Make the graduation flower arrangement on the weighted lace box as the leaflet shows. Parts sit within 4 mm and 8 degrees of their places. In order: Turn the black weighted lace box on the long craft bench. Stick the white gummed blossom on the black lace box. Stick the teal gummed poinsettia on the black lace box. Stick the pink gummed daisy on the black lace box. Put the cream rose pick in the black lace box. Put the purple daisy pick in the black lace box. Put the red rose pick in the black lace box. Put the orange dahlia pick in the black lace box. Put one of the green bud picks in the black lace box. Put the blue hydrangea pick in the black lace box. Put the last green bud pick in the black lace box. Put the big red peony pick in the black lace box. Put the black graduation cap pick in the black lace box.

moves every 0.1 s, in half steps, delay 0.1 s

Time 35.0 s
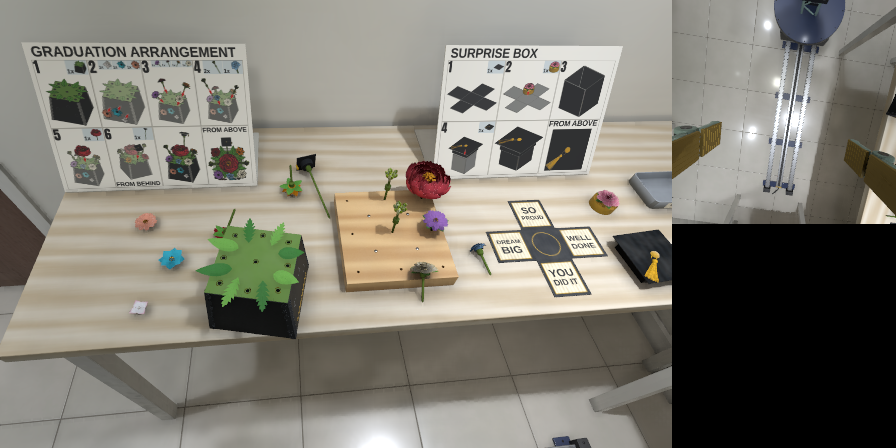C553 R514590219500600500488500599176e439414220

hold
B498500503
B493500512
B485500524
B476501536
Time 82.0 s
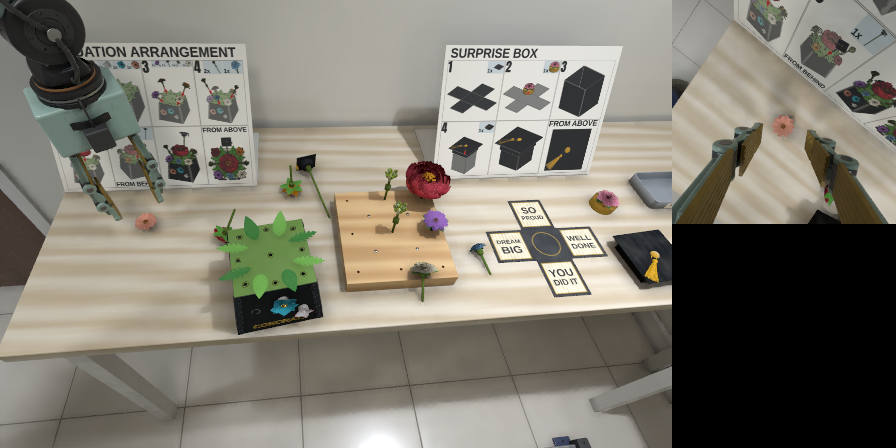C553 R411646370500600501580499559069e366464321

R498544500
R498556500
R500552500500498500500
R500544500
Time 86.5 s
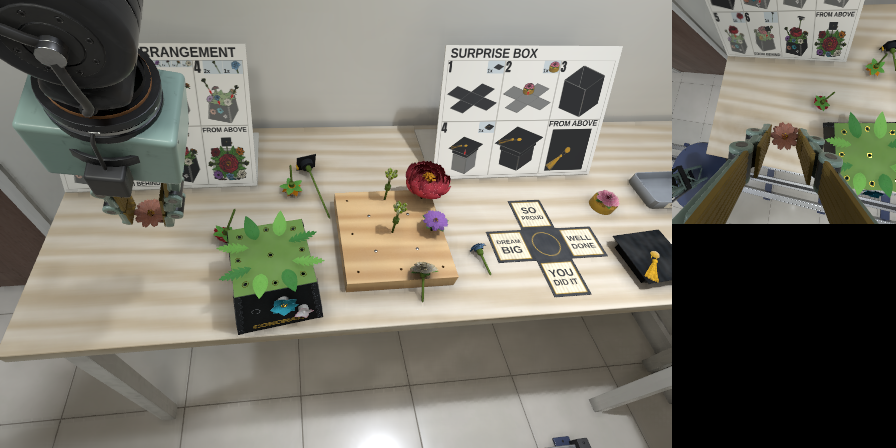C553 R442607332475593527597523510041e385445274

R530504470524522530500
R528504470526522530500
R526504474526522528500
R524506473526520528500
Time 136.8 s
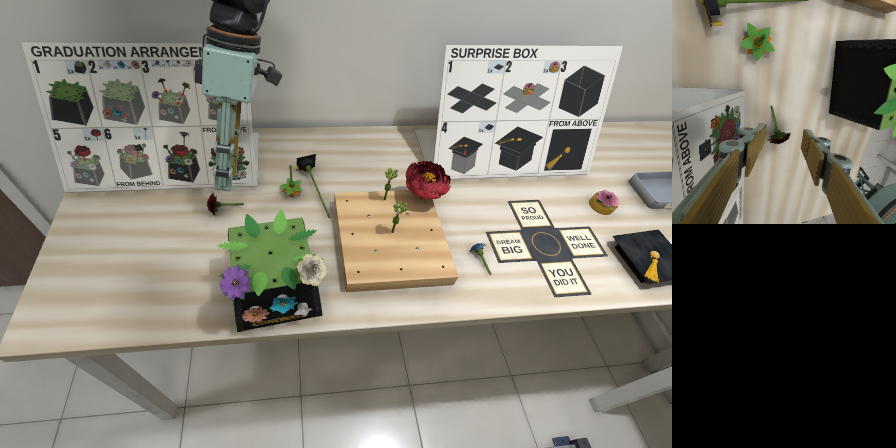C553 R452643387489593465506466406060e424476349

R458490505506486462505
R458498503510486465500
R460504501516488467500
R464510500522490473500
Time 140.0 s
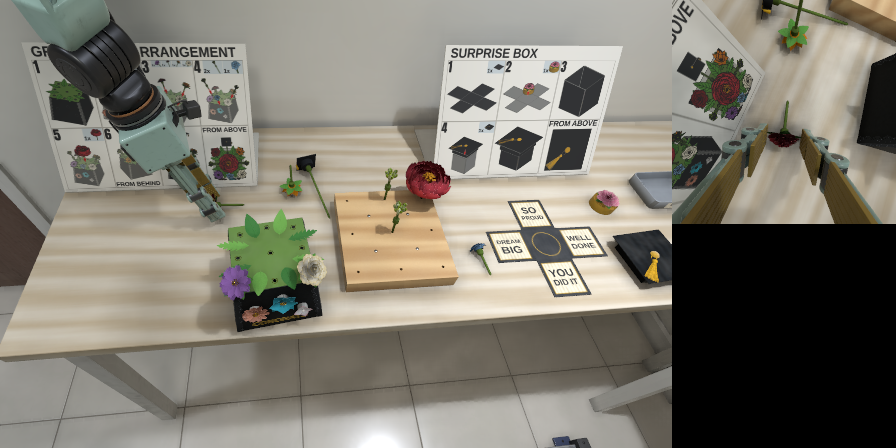C553 R443659381528596504536493407052e407463350

R500472498
R500460498
R500460498
R500466500
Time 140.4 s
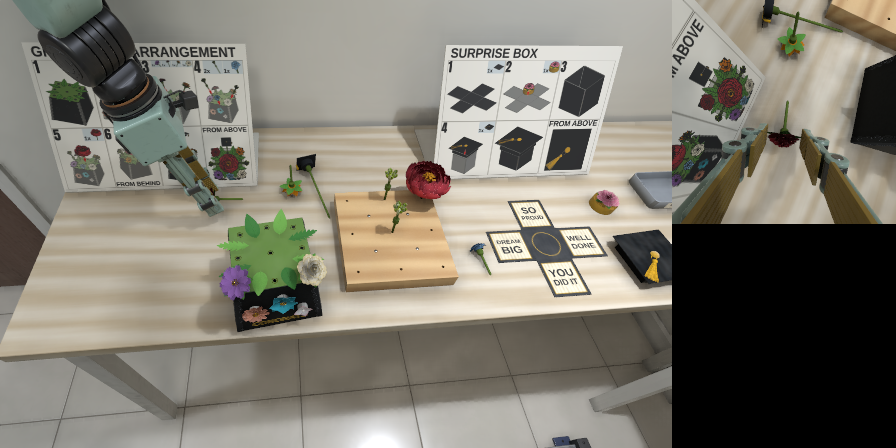C553 R443653381528596504536493407052e406459348

R500470500
R500482502
R500492502
hold
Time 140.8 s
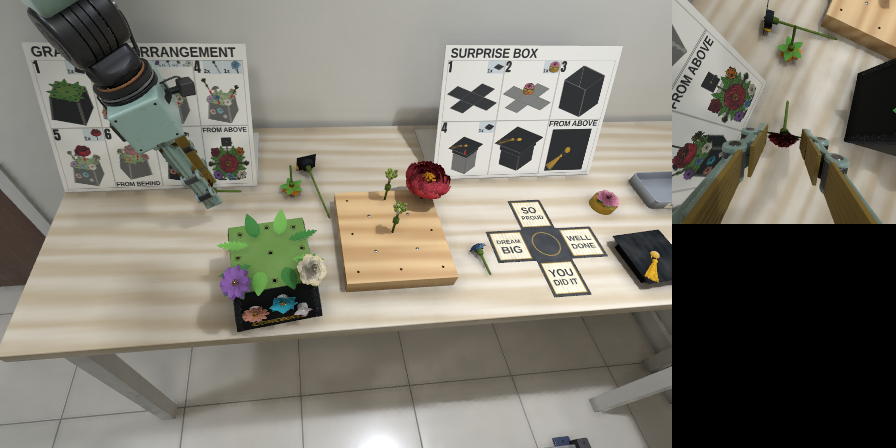C553 R443648381528596504536493407052e404454344

hold
R505480492494502496500
R511460485489504489500
R514444473481508489500
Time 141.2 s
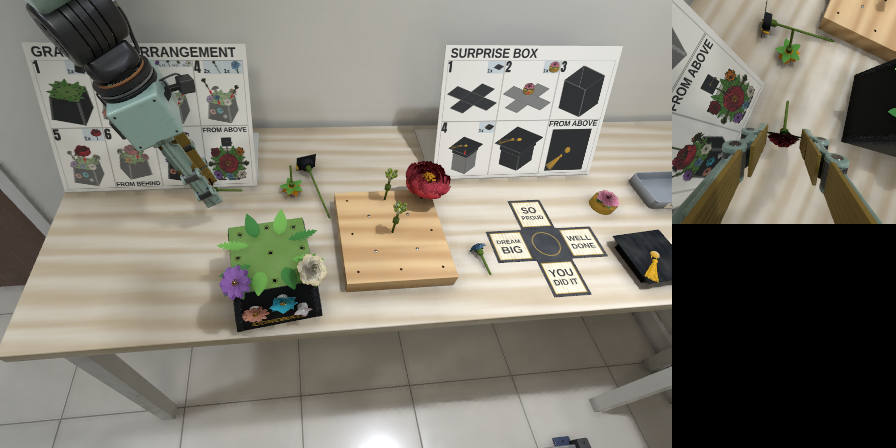C553 R444645380530595502535491407052e403454344

R516440467477512488500
R519436461472518494500
R523434455472522500500
R525438454473526508500
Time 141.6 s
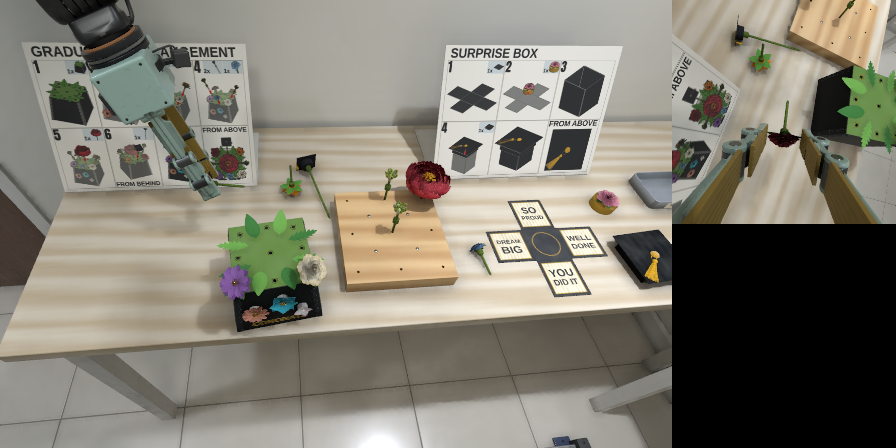C553 R447633373534593485526476407052e399447341

R523444451475528516500
R521454453478528523500
R521466459484526527500
R520472463488526529500
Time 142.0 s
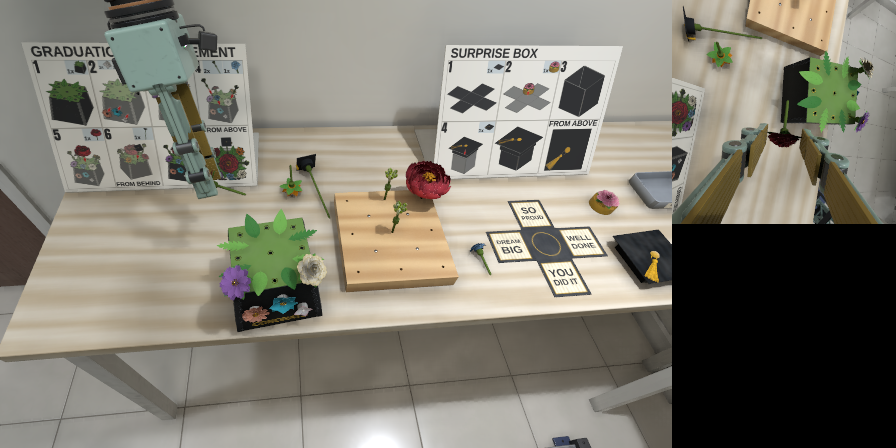C553 R452622363519592467512464407052e404444335

R518478469492524532500
R516484471496524534500
R518492473498524534500
R518496475502522536500
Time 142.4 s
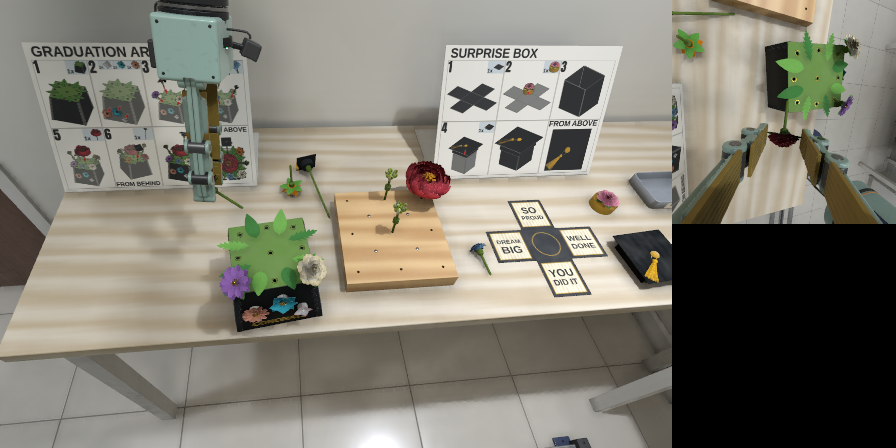C553 R455617357493592462505462407052e417446330

R518500477504522536500
R515504479506520534500
R513508481508518533500
R511508487508516531500
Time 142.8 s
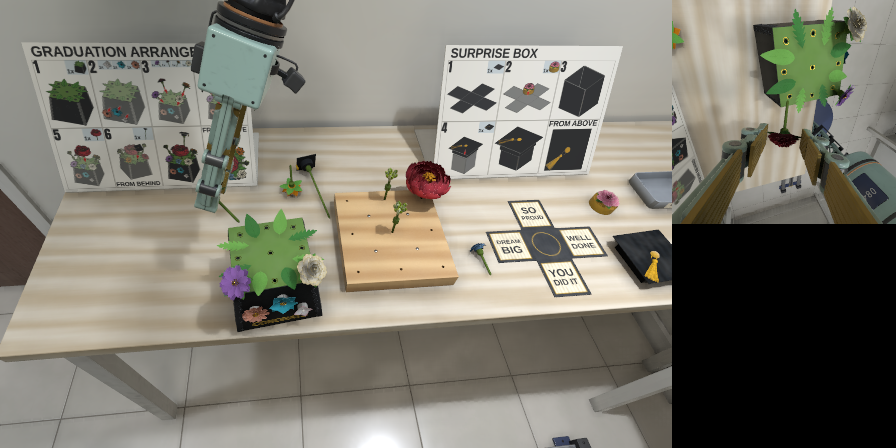C553 R458618353467589467500466406052e433452324

R509506489507512522500
R506504494505508514500
R502500498502504506500
R502500500
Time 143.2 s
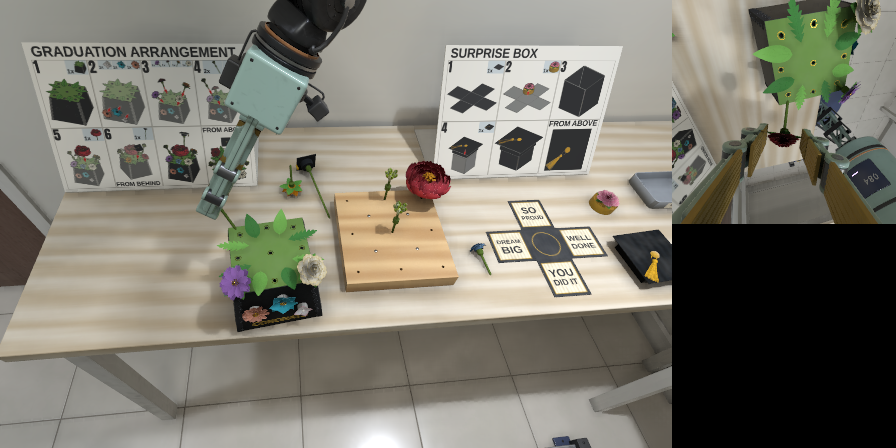C553 R459618351453584474498469405052e444458319

hold
hold
R504508496
R506516494
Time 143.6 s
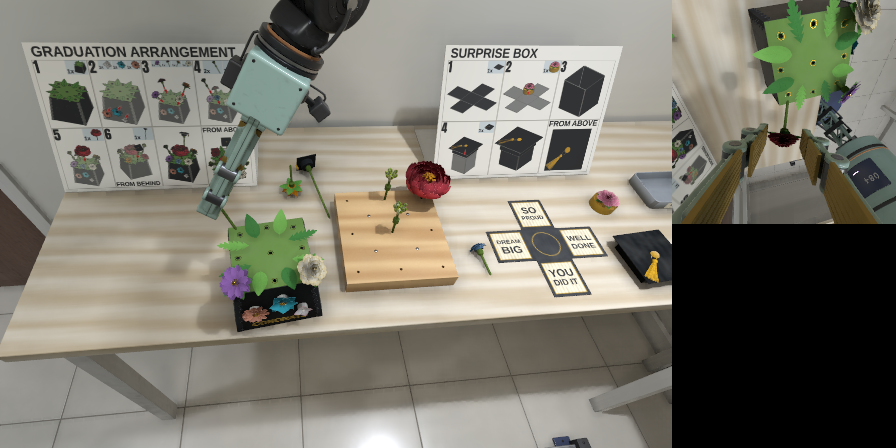C553 R460618351453584474498469405052e444458319

R508518495
R508516497
R510514497
R510518495
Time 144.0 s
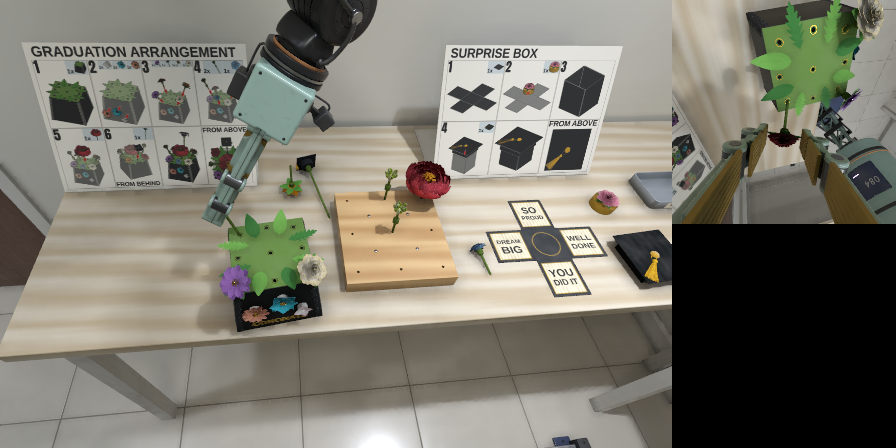C553 R461622350452584474498469405052e446460319

R511524491
R511528491
R513526491
R512520493
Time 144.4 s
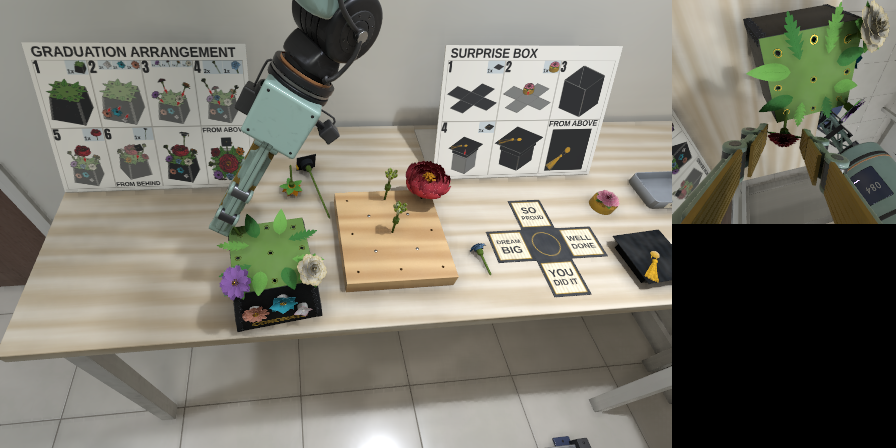C553 R464627348452584474498469405052e449464319

R508512497
hold
hold
R500500500
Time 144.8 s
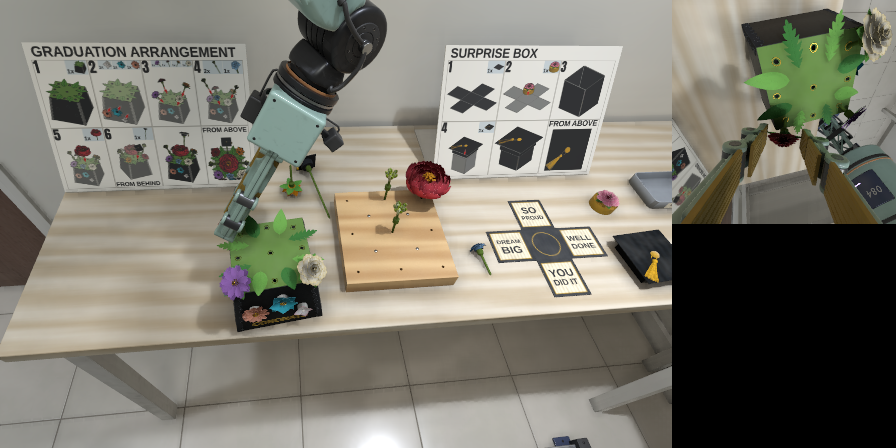C553 R465629348452584474498469405052e451466319

R500500500500500500515
R500500500500500500514
hold
hold
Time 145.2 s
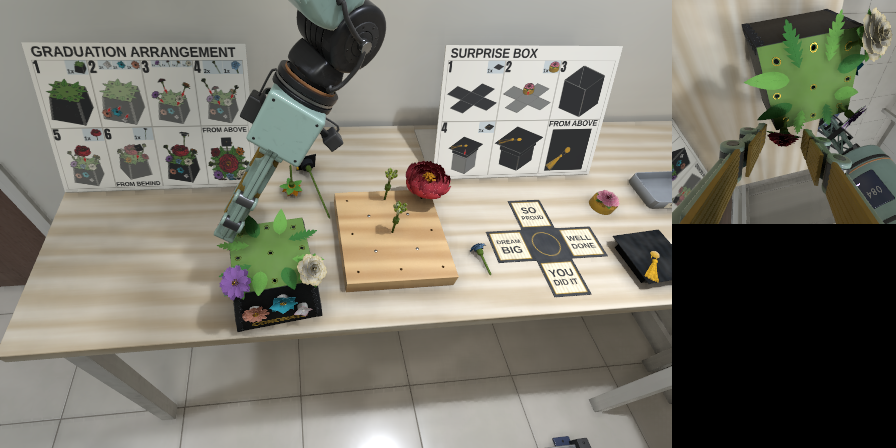C553 R465629348452584474498469405063e450466319

R502496500
R512480507
R523462514500500500493
R536452524502500498500
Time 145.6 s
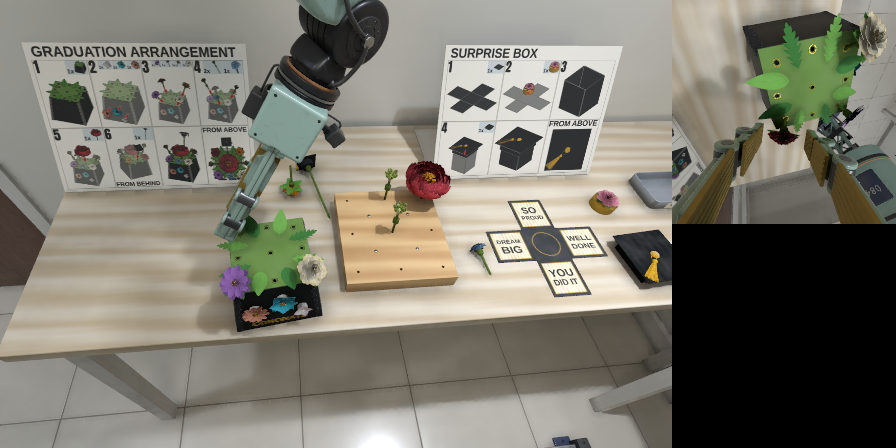C553 R466626349453584474498469405063e450465319

R544458533506504498493
R546476537512514501500
R542498535518526505495
R534510530521534509500
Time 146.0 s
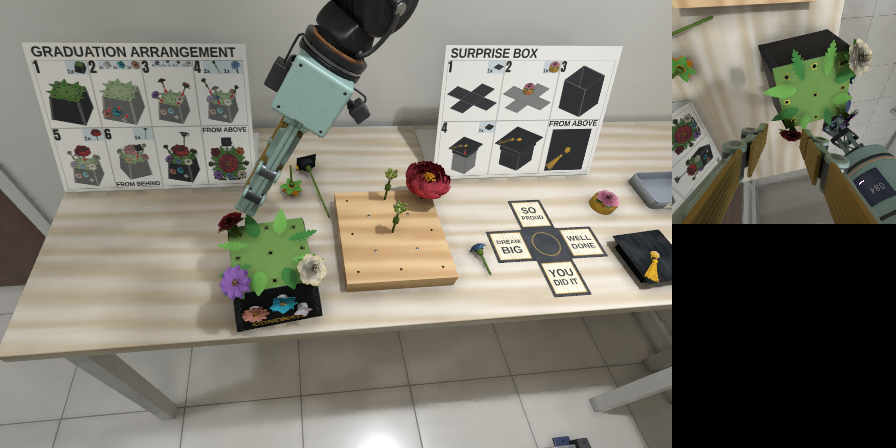C553 R475619355452586481492474404050e451464317

R530512528523536512496
R528516528523536512500
R528520530521536513496
R528522528521538513500
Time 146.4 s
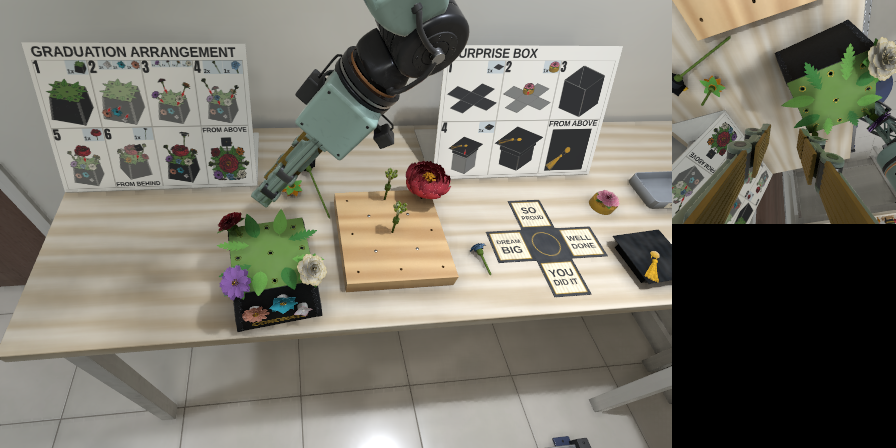C553 R481622361444583505471486405041e460467309

R528524528521538513496
R526526528519538513500
R526532532519538513495
R524532532519538513500
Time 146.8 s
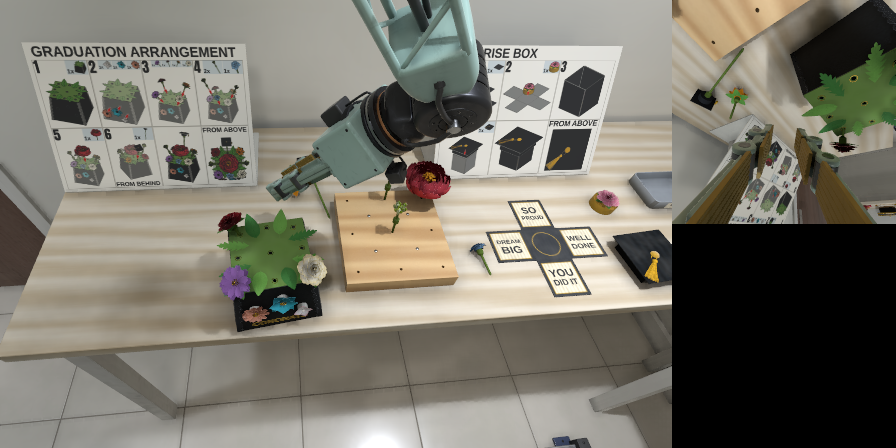C553 R487627367441575528449492414033e469474302

R524534530517540513500
R526538534515540513500
R524544538515538513500
R519554545515534511500
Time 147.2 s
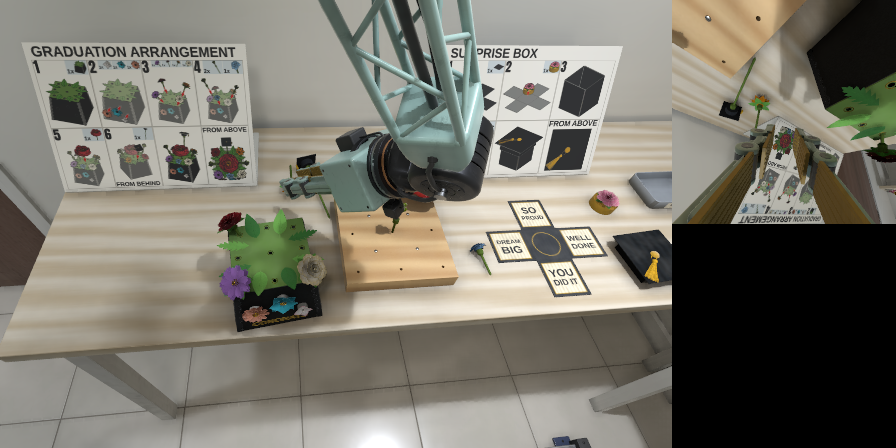C553 R492634374444566550430494429031e477482298

R515562551511530509503
R511554547508518503503
R504538534506508498503
R501518518504502496497
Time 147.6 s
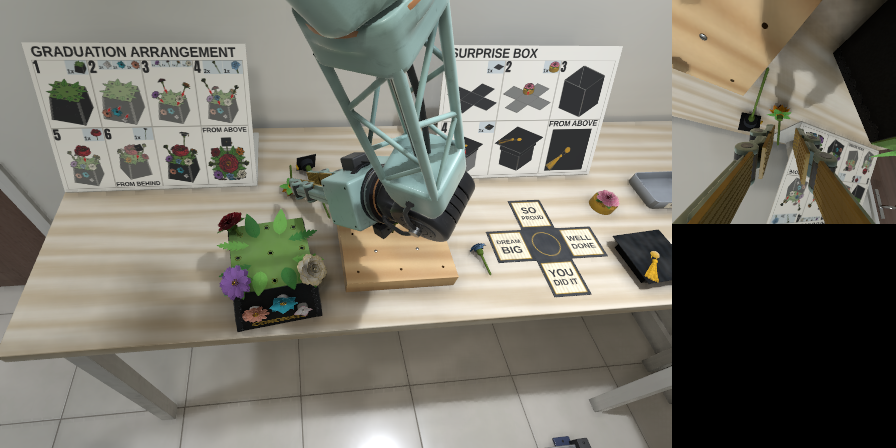C553 R495645384449560562420494440034e481494299

R499506508502502498500
R500500502
hold
hold
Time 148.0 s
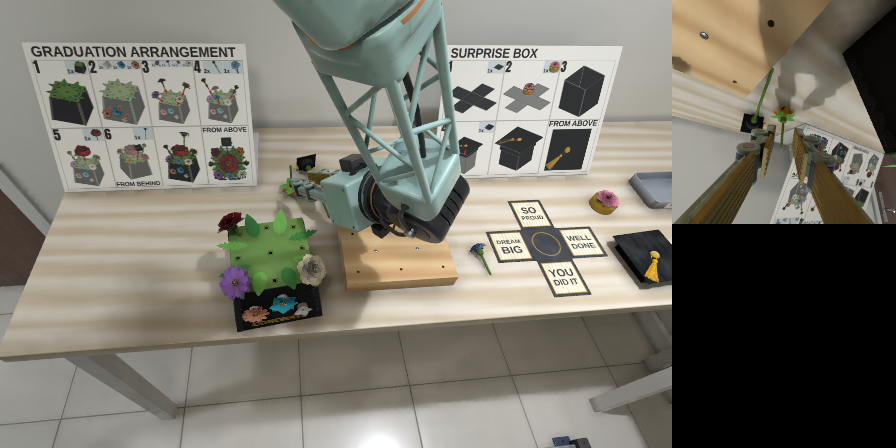C553 R495646385450559563420496440028e482496301

hold
R489514515500500496500
R478526531500500494500
R469534538
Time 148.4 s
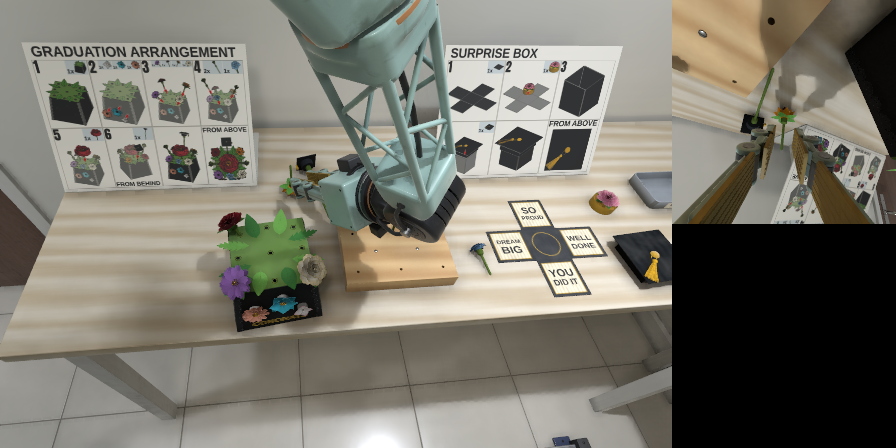C553 R493648387451560563420497440028e481496301

R474530530
R480524525502502498500
R482520523
R489510513
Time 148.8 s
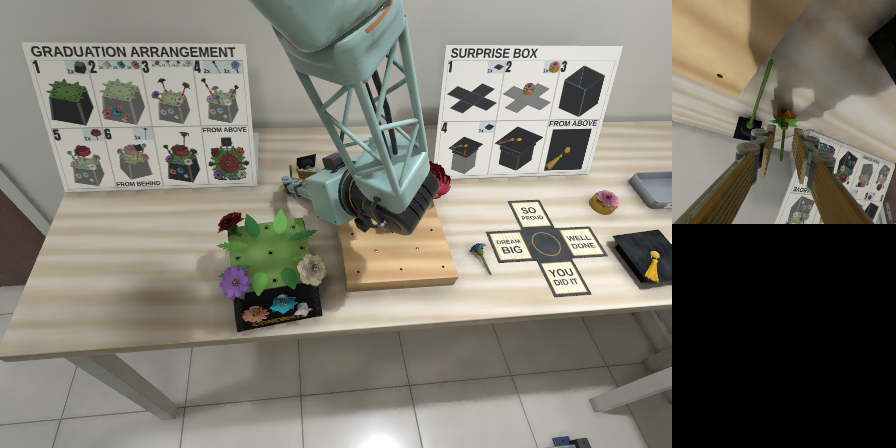C553 R488654393451560563420499440028e479500307

R498504506
hold
R500500500500500500471
hold
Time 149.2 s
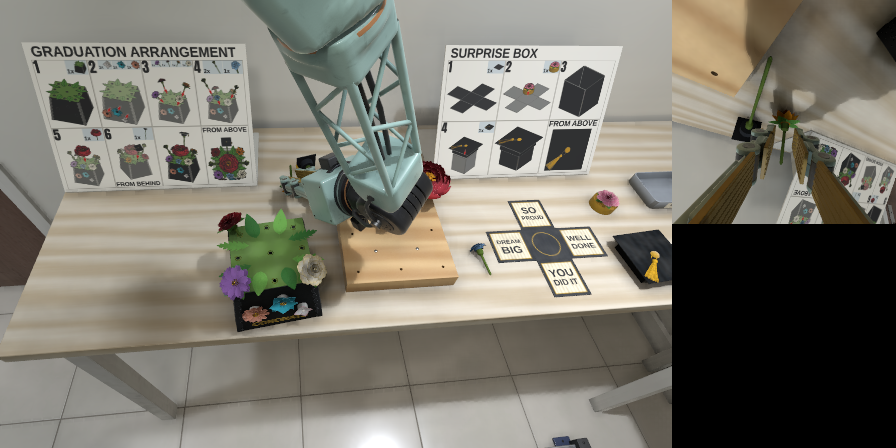C553 R488654395452560564420499441028e479501309

hold
hold
hold
hold
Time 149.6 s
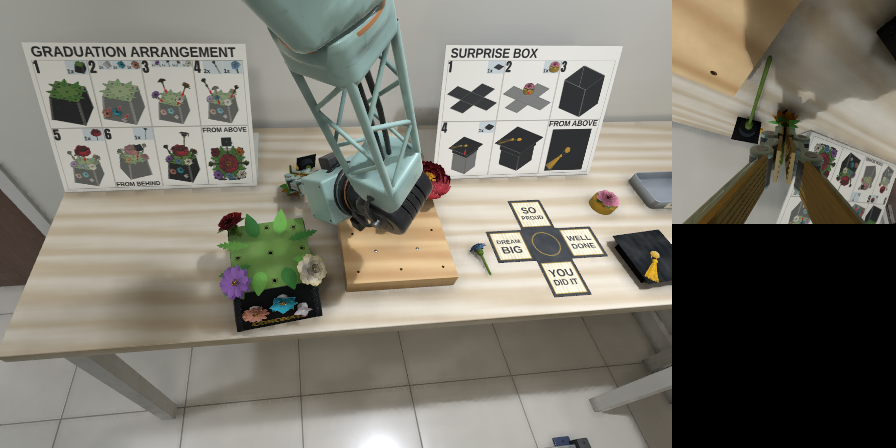C553 R487654395452560564420499440003e478501309

R500498500
R500484500
R502468498
R500456498
R498454498
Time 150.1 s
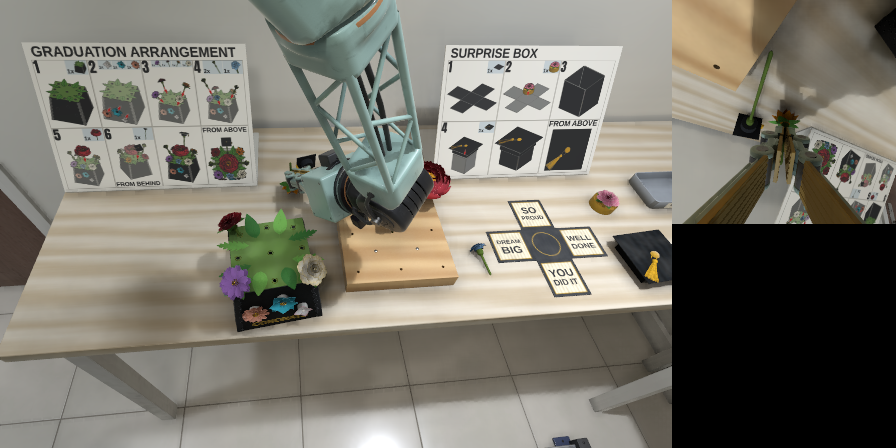C553 R488651395452560564419499441003e478498308

R496462498
R500472498
R502486500
hold
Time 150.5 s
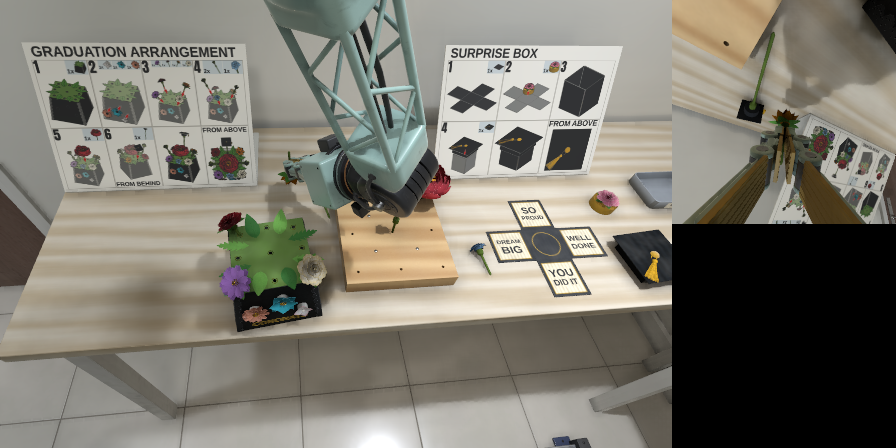C553 R487643394452561564419499441003e476491307

hold
R500500500500500500500
R498496498
R490478497
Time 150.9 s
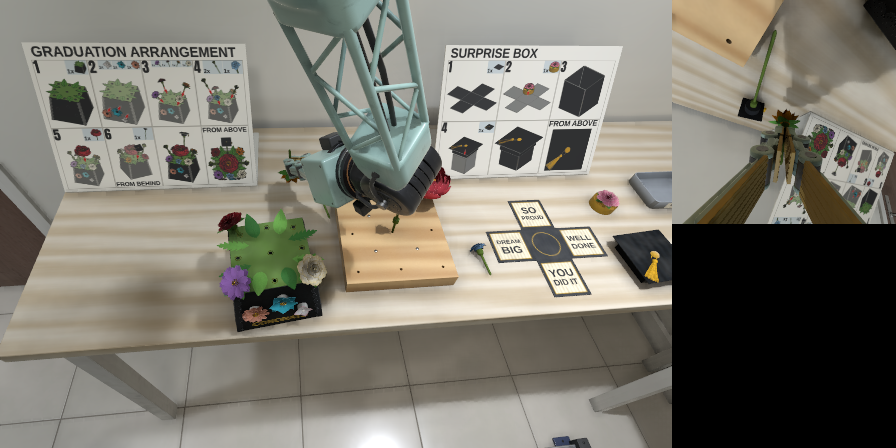C553 R487643394452560564420499440003e476491307

R482462497498498500500
R476460496488488497500
R478472497476478494500
R482484499468474492500
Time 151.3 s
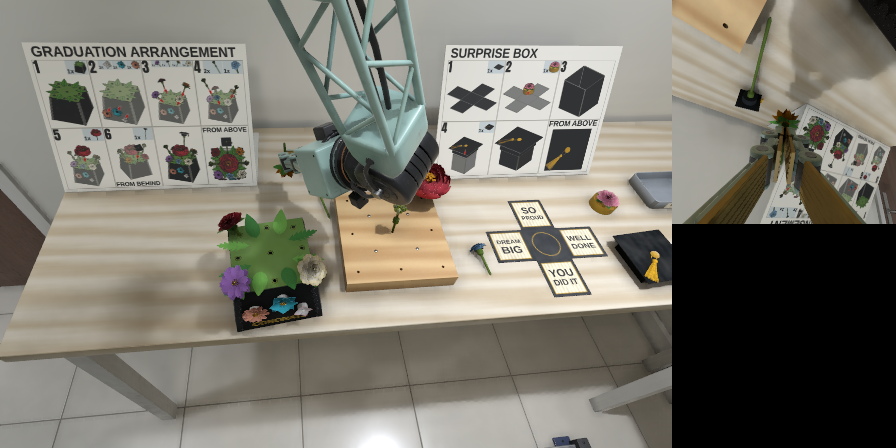C553 R484637393451562562421498439003e473485307

R486490497467474490500
R486494497467478486500
R486496497465480484500
R486496497465480480500
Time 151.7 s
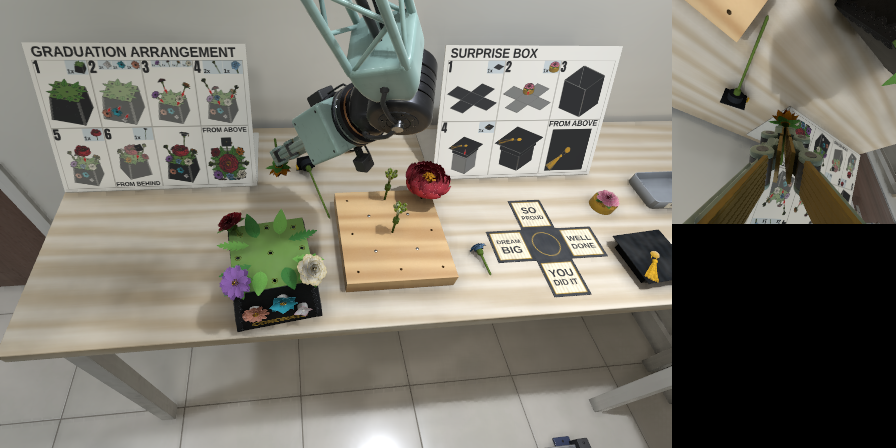C553 R481634393447576539431489428003e465480314

R490498497465480478500
R492498495465482478500
R492500497466484476500
R490500497466484474500
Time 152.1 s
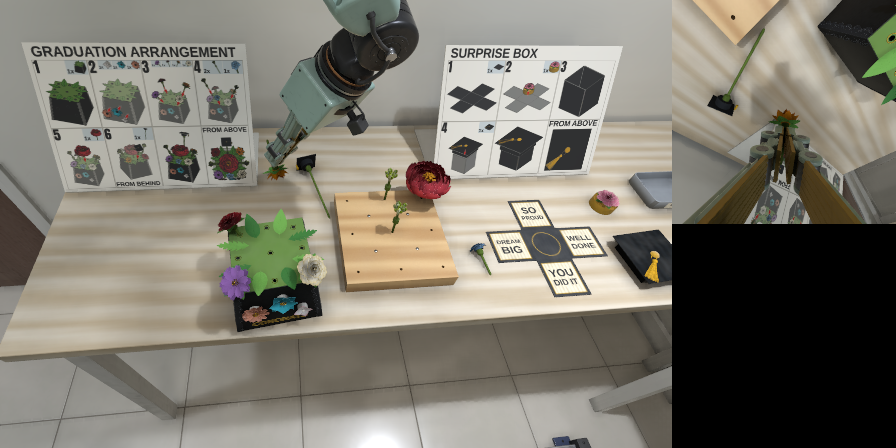C553 R479633392454588514439481423003e455476323

R490502497468486472500
R490502497470486470500
R490504495470486468500
R490502495470486468500
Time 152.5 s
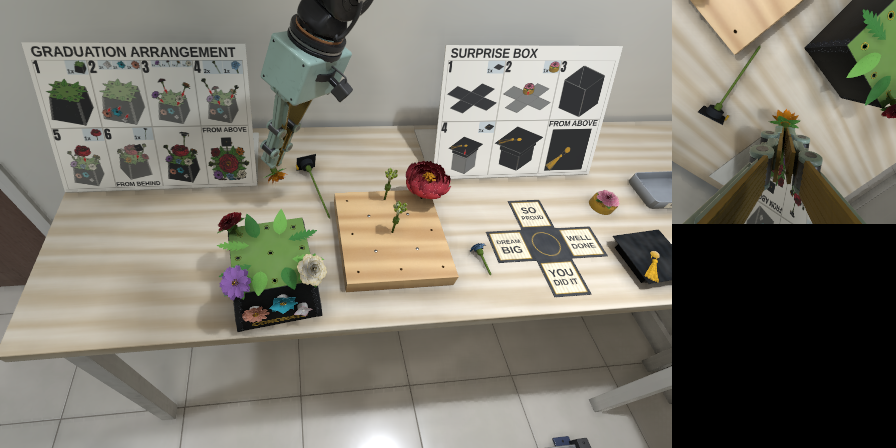C553 R477633391470595492442475423003e444474332

R490502495472486466500
R490502497474486466500
R488502497474484464500
R490502499476484462500
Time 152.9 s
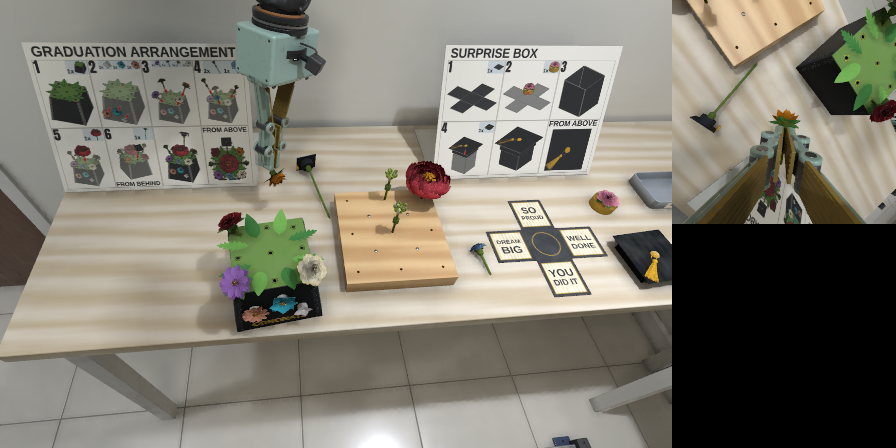C553 R475634390491596473443473422003e431473342

R490504499478484463500
R492504497480484463500
R492504497480482463500
R490504497482480463500
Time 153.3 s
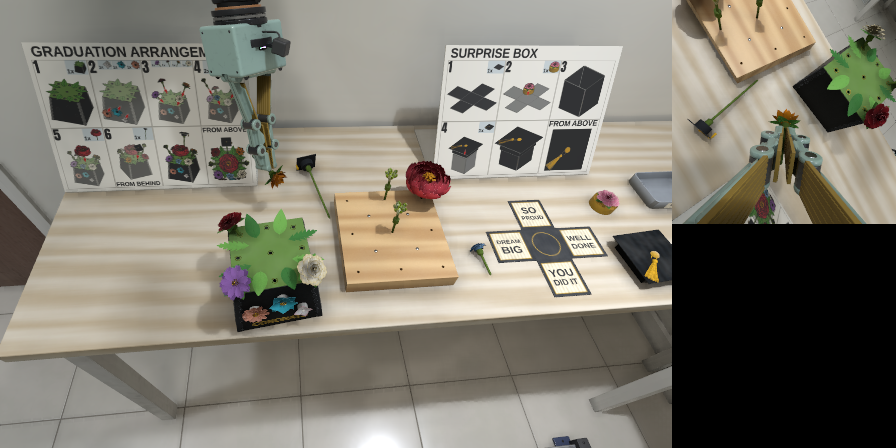C553 R473634389516590460445475420003e418473351

R488506499484480463500
R488506497486478463500
R488506497488476463500
R490508497490474465500
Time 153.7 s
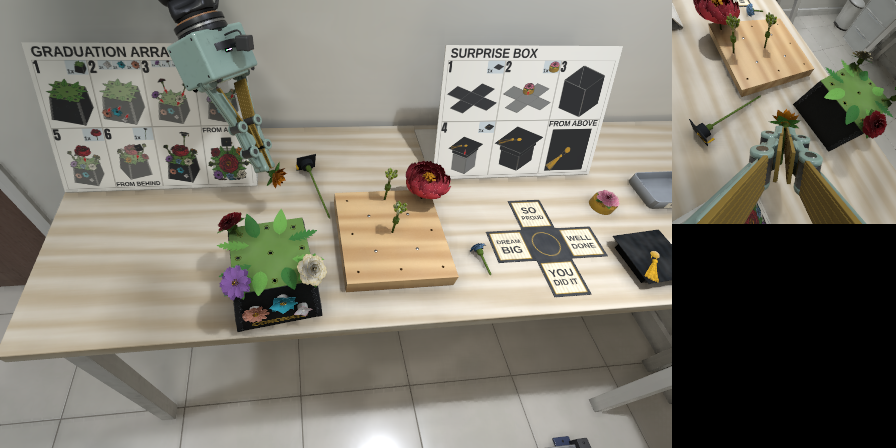C553 R471635388542579455451479416003e406476358

R490510499494472466500
R488510499496472468500
R486510499498470470500
R486514499500468474500
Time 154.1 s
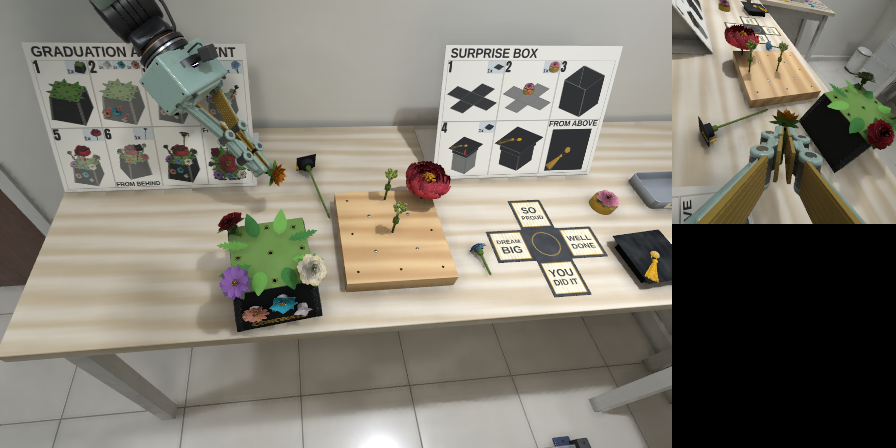C553 R469637388566565462463485408003e394479364

R486518499501466478500
R486522499507464482500
R484524499511462487500
R482528499514462493500
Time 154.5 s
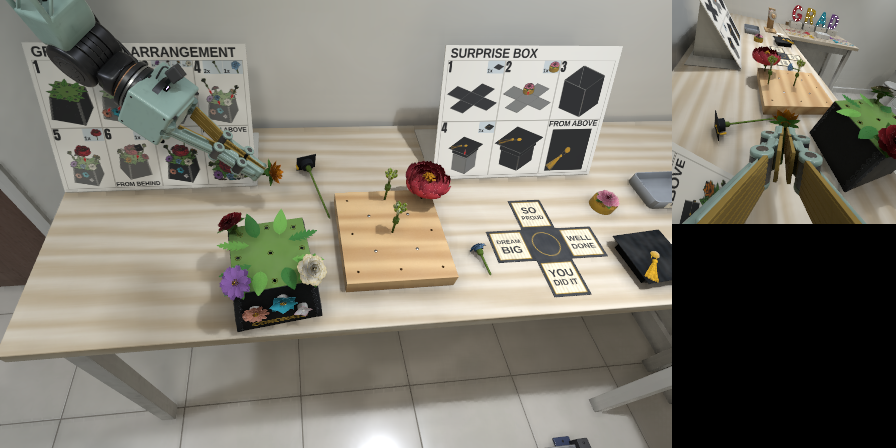C553 R466640387582553481483491402003e387482368

R480534497514464499500
R474552494510472505500
R470568494503482508500
R476564496500492506500
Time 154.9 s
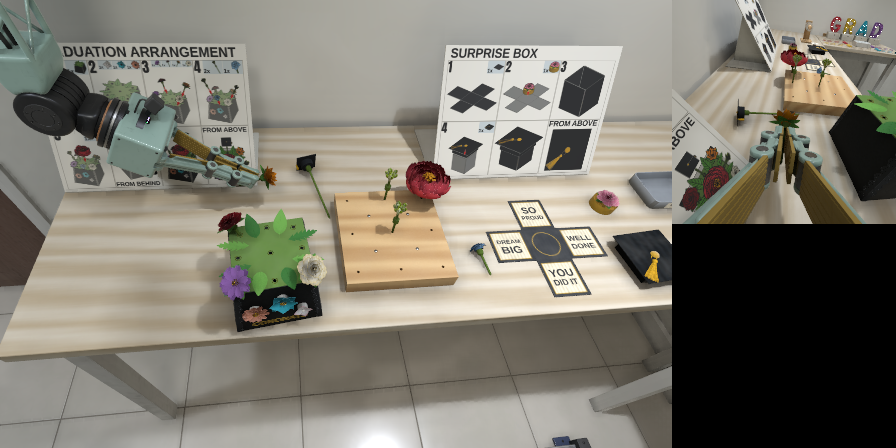C553 R462647387585552506507500400003e387486370

R486550497498496504500
R496536500
R500530500
R502520500
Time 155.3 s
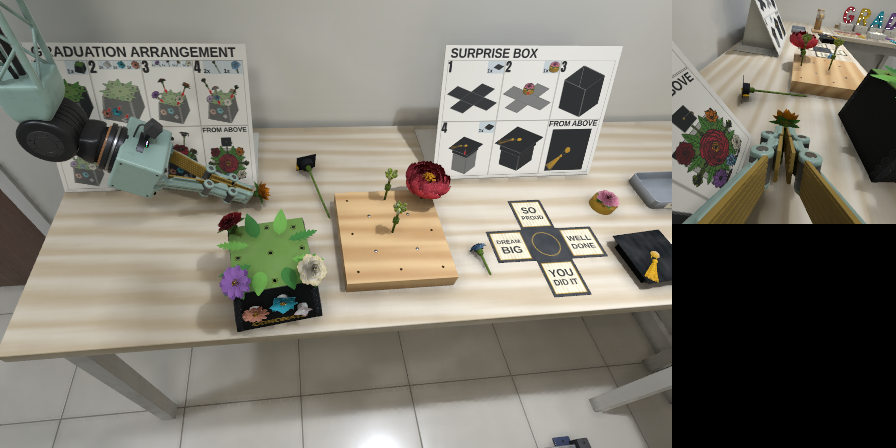C553 R459658387584554510512500401003e387494374

R500508500
hold
hold
R500500500500500500519
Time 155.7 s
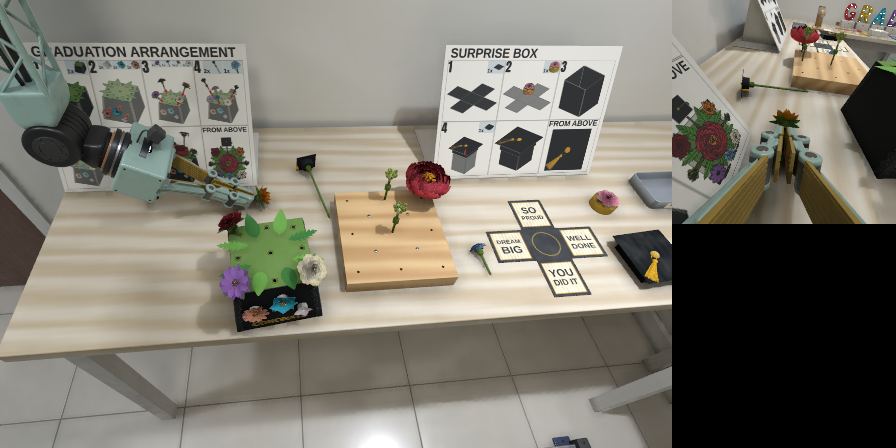C553 R459661387584554510512500401003e387497374

hold
R500500500
hold
R498498500
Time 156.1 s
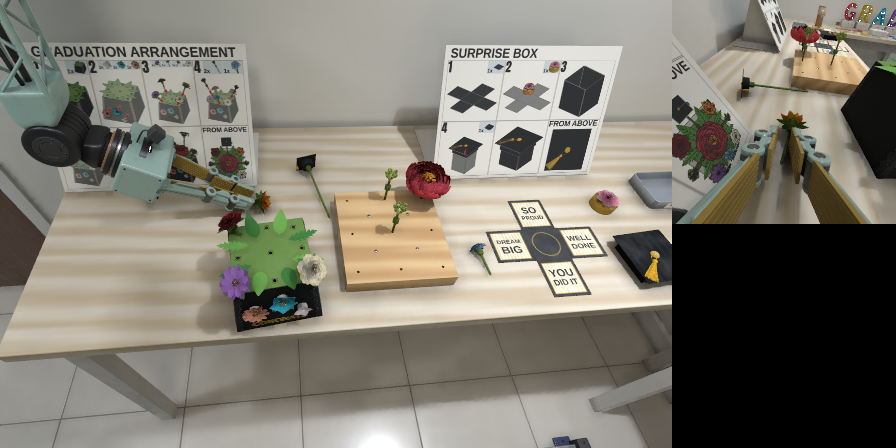C553 R459661387583554510512500401024e387497374

R480488497
R462472494
R454454493
R458440493502502500504
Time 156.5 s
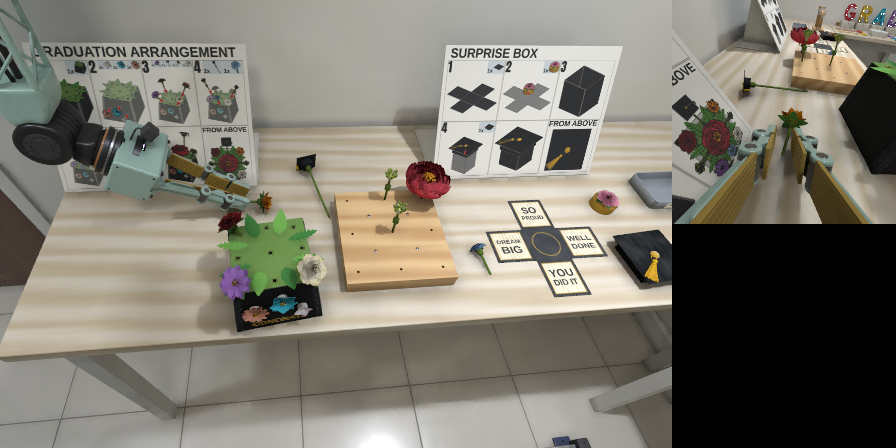C553 R455658386583554510512500401025e384494374

R472418494504502498500
R486396499506500498508
R498382504508500499500
R504378506508502499503
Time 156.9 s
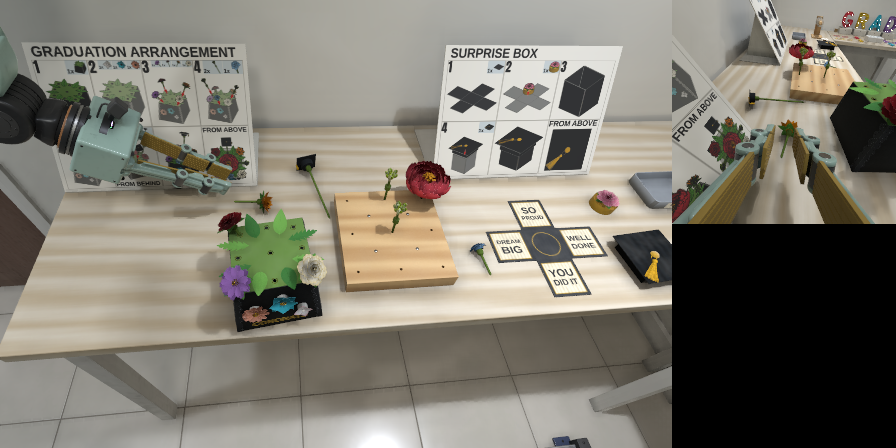C553 R449642385584553513513503401033e377479369

R506378506510502497500
R508380501512504497505
R512382499514510495500
R514388499518516493503
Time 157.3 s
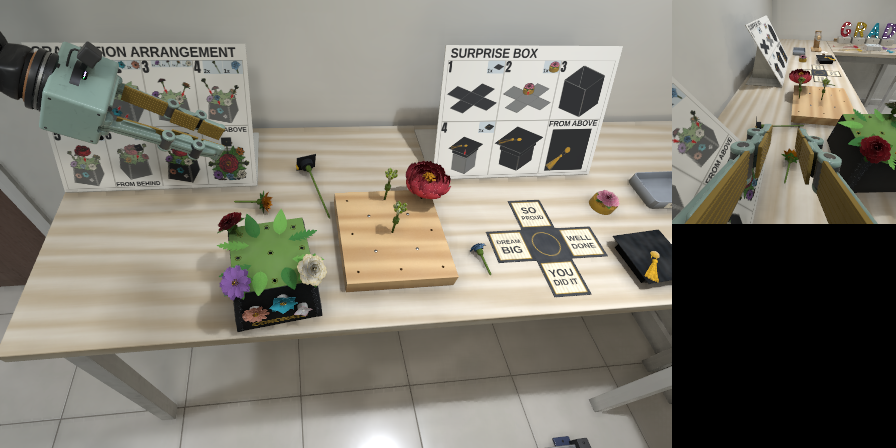C553 R449617386584552516512511401041e375456356

R516404501522524493500
R516422499524530494500
R516440501522534495500
R514452503522536495505
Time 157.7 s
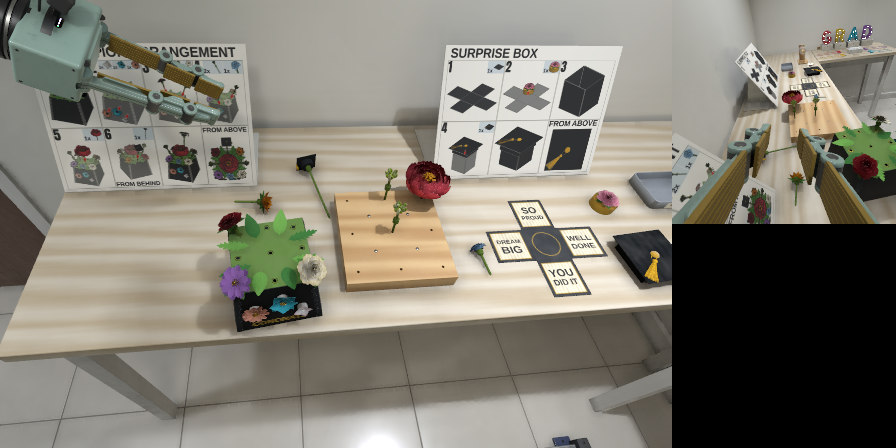C553 R452597385587548511499525403044e372442345

R514458503522536497500
R512464503522534497500
R512468501522534499500
R514472501524534500504
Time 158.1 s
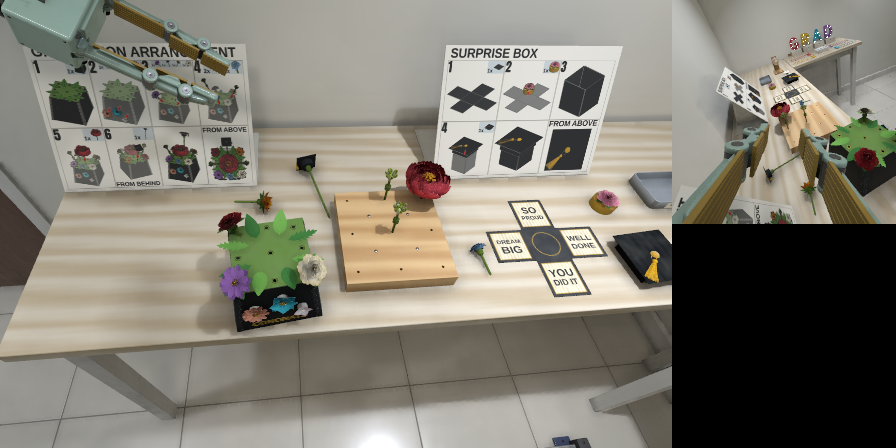C553 R455588386588547497476540412049e371440343

R516474501524534502500
R514476501522534501500
R512478501522534503500
R512482503522534503503
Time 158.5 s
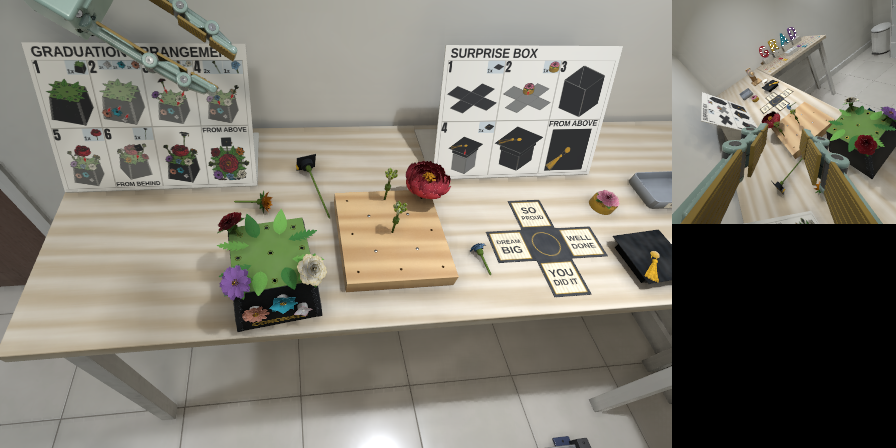C553 R458583386585550484455553428053e373438341

R514482501522534505500
R514484501520532505500
R514486499520532505500
R514488499522534507504
